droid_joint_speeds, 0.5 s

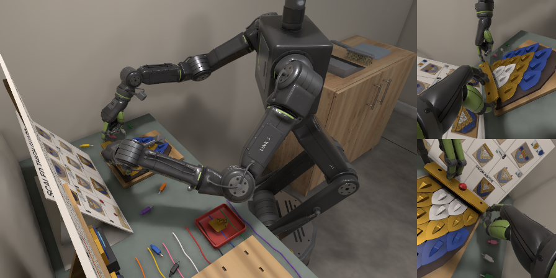R joints 59 1 -44 56 41 -65 -5, 637 23 61, 0 0 -100, 77 63 0, 0, tips 33 78 94, 29 110 121, 5 40 64, -10 37 59, -22 38 55. L joints 36 33 -19 82 74 -69 -42, 576 212 72, 15 -21 -97, -58 77 -25, 52, tips 15 -13 124, 23 -81 125, 6 -80 125, -10 -40 66, -21 -39 60. Torso joints 407. Base. Camera 293 935 753, 0 -78 -63, -100 2 -2

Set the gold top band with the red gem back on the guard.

[-0.02, 0.02, 0.00, 0.04, -0.01, 0.00, 0.01, 1.00, 0.000, 0.000, 0.000, -0.002, 0.001, 0.000, 0.000, 0.000, 0.000, 0.000, 0.000, 0.000, 0.000, 0.000, 0.000, -0.01, -0.01, 0.00, -0.01, 0.00, 0.01, -0.01, 0.61, 0.000, 0.000, 0.000, 0.000, 0.000, 0.000, 0.000, 0.000, 0.000, 0.000, 0.000, 0.000, 0.000, 0.000, 0.000, 0.000, 0.000, 0.000, 0.000]
